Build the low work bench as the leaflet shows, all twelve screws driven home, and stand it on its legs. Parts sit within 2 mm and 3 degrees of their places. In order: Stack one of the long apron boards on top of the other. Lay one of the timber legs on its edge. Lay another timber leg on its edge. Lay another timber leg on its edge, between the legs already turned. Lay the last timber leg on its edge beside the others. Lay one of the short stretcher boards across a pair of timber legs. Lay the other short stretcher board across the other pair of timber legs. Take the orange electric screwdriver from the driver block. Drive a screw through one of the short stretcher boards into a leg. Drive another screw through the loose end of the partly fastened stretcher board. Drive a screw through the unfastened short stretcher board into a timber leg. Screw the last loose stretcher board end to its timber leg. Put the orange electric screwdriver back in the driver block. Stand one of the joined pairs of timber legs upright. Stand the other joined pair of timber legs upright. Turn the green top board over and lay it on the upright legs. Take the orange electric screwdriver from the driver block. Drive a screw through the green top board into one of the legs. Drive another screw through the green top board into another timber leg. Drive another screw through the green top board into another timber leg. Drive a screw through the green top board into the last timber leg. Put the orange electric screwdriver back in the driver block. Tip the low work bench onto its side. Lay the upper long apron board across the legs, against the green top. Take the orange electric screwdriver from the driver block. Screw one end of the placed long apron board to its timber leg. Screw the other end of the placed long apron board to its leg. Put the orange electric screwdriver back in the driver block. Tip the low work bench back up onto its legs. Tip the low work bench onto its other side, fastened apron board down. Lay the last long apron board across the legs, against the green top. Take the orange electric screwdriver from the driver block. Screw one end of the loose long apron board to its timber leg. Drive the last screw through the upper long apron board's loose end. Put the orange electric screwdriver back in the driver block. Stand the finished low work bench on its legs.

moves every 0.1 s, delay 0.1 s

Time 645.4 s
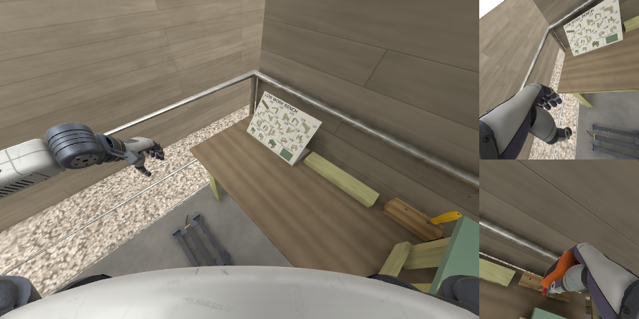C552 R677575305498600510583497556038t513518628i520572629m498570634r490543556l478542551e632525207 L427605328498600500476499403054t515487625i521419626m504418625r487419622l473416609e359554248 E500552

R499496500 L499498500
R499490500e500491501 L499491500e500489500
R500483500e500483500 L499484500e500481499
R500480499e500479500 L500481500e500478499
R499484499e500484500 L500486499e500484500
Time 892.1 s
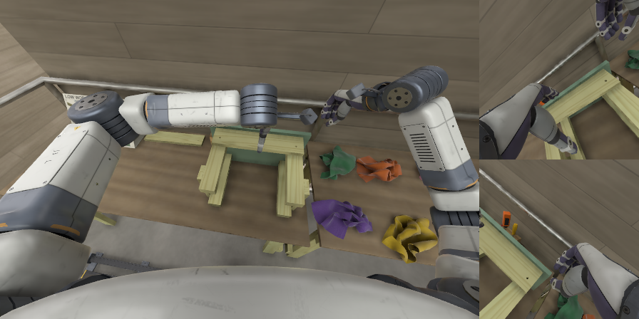C552 R572582358486598515491484598017t515531624i521563625m504563625r488563622l473565609e621588272 L516587345501599511486511402096t515512623i521394624m504393625r487393621l472396602e428553318 E500552

hold
hold
hold
hold
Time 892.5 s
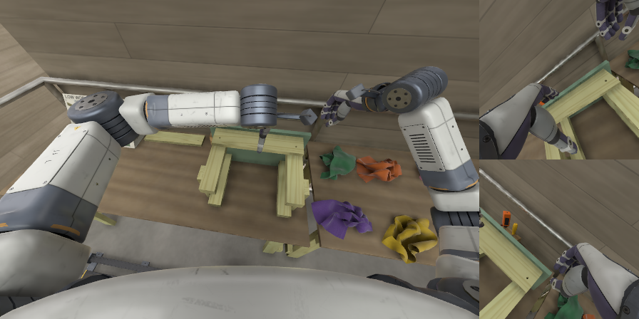C552 R572582358486598514491484598017t515531624i521563625m504563625r488563622l473565609e621587272 L516587345500599511486511402096t515512623i521394624m504393625r487393621l472396602e428553318 E500552

B501504505
B503513518
B504525533
B506537548
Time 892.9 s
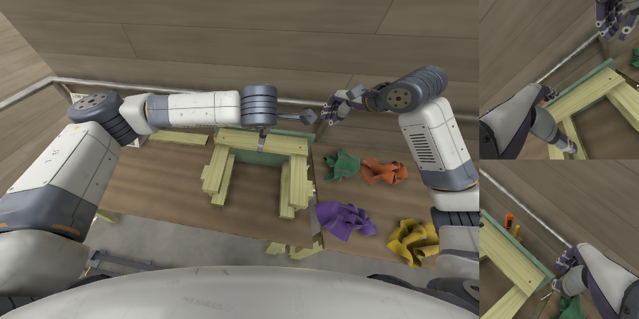C552 R571583358485598515491484598017t515531624i521563625m504563625r488563622l473565609e621587271 L516587345500599511486511402096t515512623i521394624m504393625r487393621l472396602e429553319 E500552

B510545559
B513551567
B515553571
B518552571
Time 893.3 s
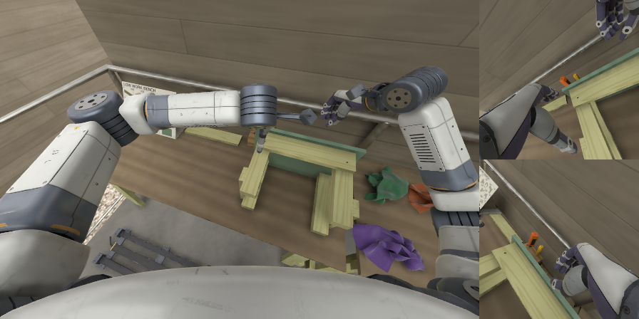C552 R572582358486598514491484598017t515531624i521563625m504563625r488563622l473565609e626587267 L516587345501599511486511402096t515512623i521394624m504393625r487393621l472396602e434552319 E500552

B520547567
B520540558
B517531547
B513521533
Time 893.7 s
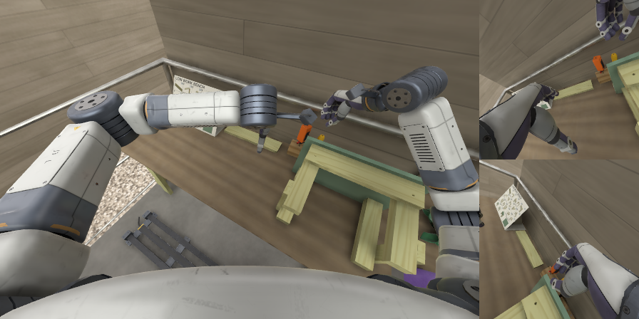C552 R572582358486598514491485598017t515531624i521563625m504563625r488563622l473565609e622587272 L517587345501599511486511402096t515512623i521394624m504393625r487393621l472396602e429553318 E500552

B507510517
hold
hold
hold
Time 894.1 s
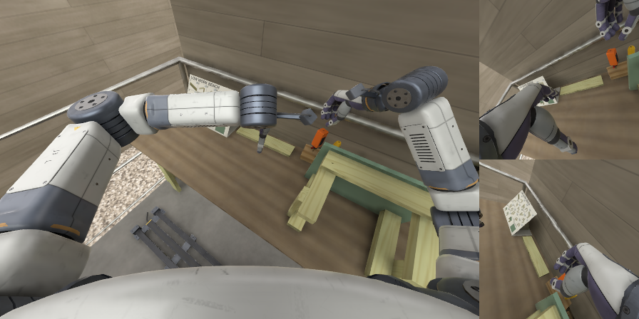C552 R572582358486598514491485598017t515531624i521563625m504563625r488563622l473565609e622587271 L517587345501599511486511402096t515512623i521394624m504393625r487393621l472396602e429553318 E500552

hold
hold
hold
hold
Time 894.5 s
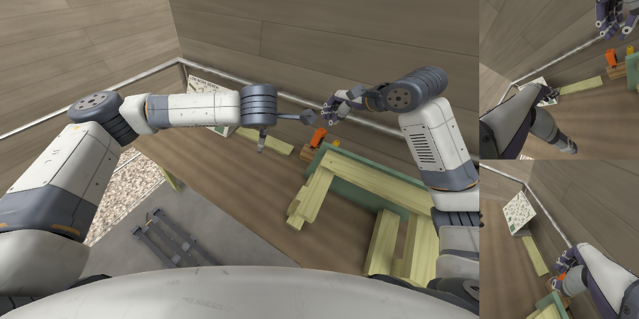C552 R572582358486598514491484598017t515531624i521563625m504563625r488563622l473565609e621587272 L516587345500599511486511402096t515512623i521394624m504393625r487393621l472396602e428553318 E500552

hold
hold
hold
hold
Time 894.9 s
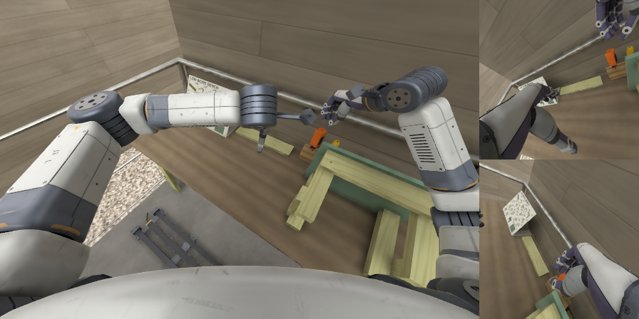C552 R572582358485598514491484598017t515531624i521563625m504563625r488563622l473565609e621587272 L516587345500599511486511402096t515512623i521394624m504393625r487393621l472396602e428553318 E500552

hold
Rt499493501i500508502m500504501r500498499
Rt499479503i501523503m500516503r501486489l502492497
Rt500466501i502535500m501531502r502478471l505479484
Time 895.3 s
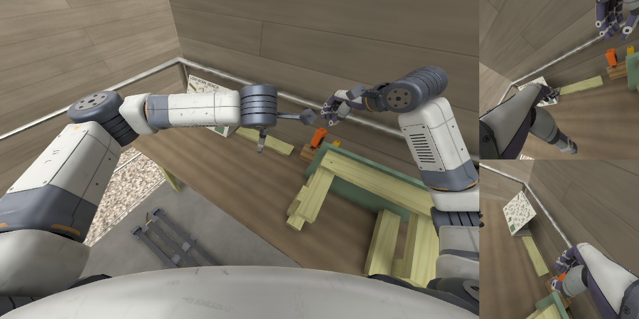C552 R572582358486598514491484598025t515527625i521568627m504566626r488562621l473565609e621587272 L516587345501599511486511402096t515512623i521394624m504393625r487393621l472396602e428553318 E500552

Rt501466497i502532497m502535499r502480454l507474466
Rt501477496m502526497r501492459l505483460
Rl501495472
Ri500503499r500501495l499502487
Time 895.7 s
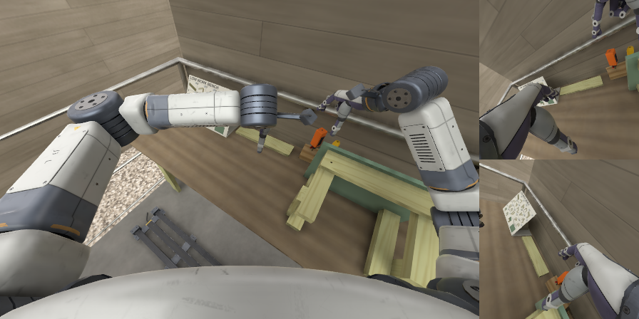C552 R572582358486598514491484598096t515490624i523603625m506604626r490539570l480537569e621587272 L516587345501599511486511402096t515512623i521394624m504393625r487393621l472396602e428553318 E500552

Rr500500498l500501496
Rt500508501i500496500m500495500r500501498l500501496 L499500500
R502504503500502500500t500515501i500488501m500488500 L494501499
R505508507499505500500t500510501i500487500m500488500 L487503498
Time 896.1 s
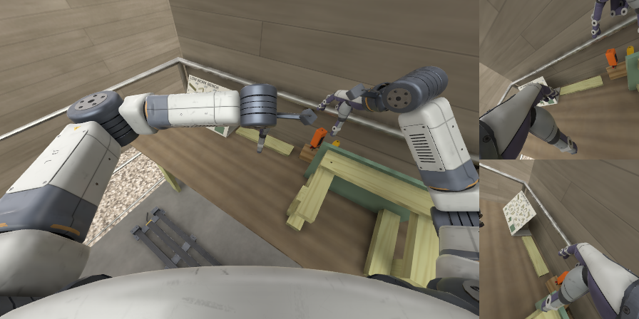C552 R572582358486598515491484598094t515493624i523601625m506603625r490540566l479539560e621587272 L516587345500599511486511402096t515512623i521394624m504393625r487393621l472396602e428553318 E500552

R508514513498510500500t500506500i500495500m500495500 L476506497499501500500
R511518518498515501500 L465507495498501500500
R515524523498519501500t500511500i500497500m500496500r500500499 L453509493498501500500
R518529526497522501500t500501500i500498500m500496500r500500501 L446510491498502501500e446504479
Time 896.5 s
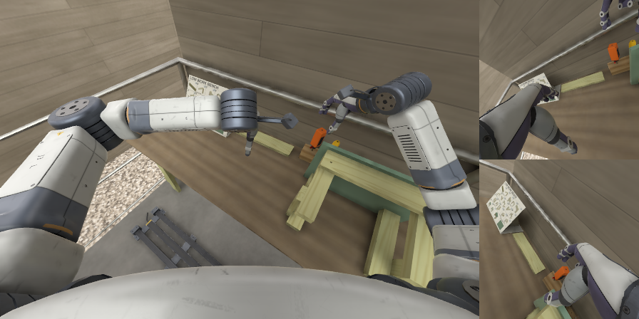C552 R576588364487598514507486599077t515502624i523593625m506594625r490540566l479539559e619589273 L505589343501600510485510402096t515512623i521394624m504393625r487393621l472396602e419555316 E500552

R521531528497523500500t500509500i500495500m500495500r500500499 L444512490498502501500e442504473
R522531529497524500500t500496500i501500500m500499500r500500501 L446511489498502500500e446502469
R522530530497524500500m500501500 L447511490497502500500
R520531530497524501500i500502500m500501500 L446511492497502501500
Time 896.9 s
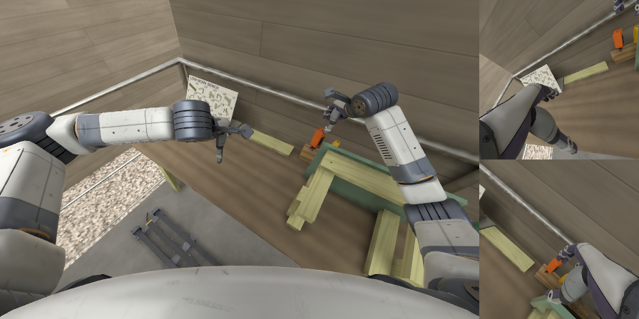C552 R585601376490599513538491592068t515507625i524589625m506590625r490540566l479539559e614593278 L483594339500600508482508402096t515512623i521394624m504393625r487393621l472396602e397556306 E500552

R520532531497524500500 L445511493
R521534532497524500500 L443513491498501501500
R522533532497524500500 L443513490497502500500e457494444
R522531530497524500500 L444512490497502500500
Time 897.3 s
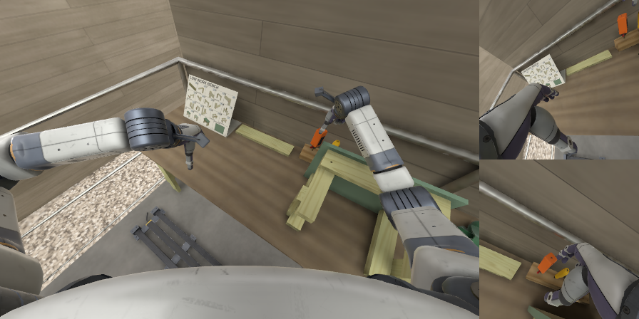C552 R593614388493599511566496575072t515503624i523591625m506591625r490540566l479539559e604595286 L461598335499600504480504402096t515512623i521394624m504393625r487393621l472396602e377557287 E500552

R520528527497522500500 L445511491498502500500
R516524523498519500500 L446512492498502501500
R511517517499514500500 L450509493498501501500
R507512512499509500500 L456506494498501500500
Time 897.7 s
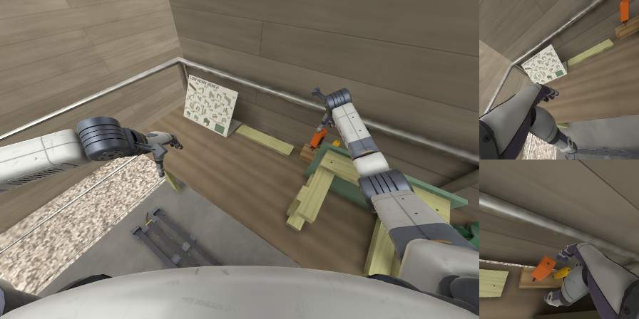C552 R601625399495600508585500553073t515503624i523591625m506591625r490540566l479539559e593592297 L438603331499600501477501403096t515512623i521394624m504393625r487393621l472396602e363554263 E500552

R504506506500505500500 L468504495
L478503496
L489502498
hold
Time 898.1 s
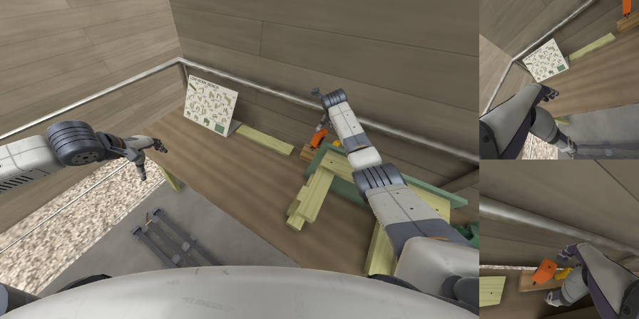C552 R602627401495600509588500548073t515503624i523591625m506591625r490540566l479539559e589590301 L426605329499600500476500403096t515512623i521394624m504393625r487393621l472396602e359552249 E500552

L500500501
hold
hold
R500500500
hold
